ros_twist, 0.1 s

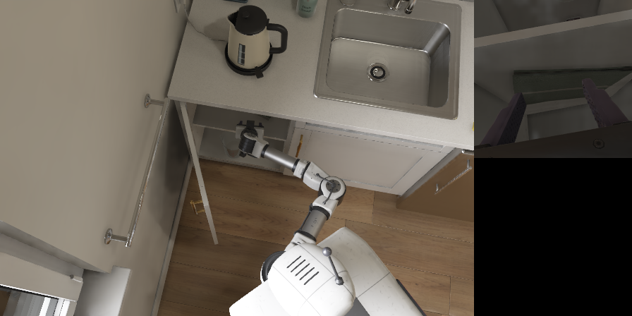R 834 -298 617, 53 -43 -73, 64 77 1, 70. Camera 158 211 2470, 30 -19 -94, -56 -83 -1

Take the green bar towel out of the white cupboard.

twist: {linear: {x: 0.102, y: -0.167, z: -0.053}, angular: {x: 0.00, y: 0.00, z: 0.00}}
gripper: {position: 0.070}
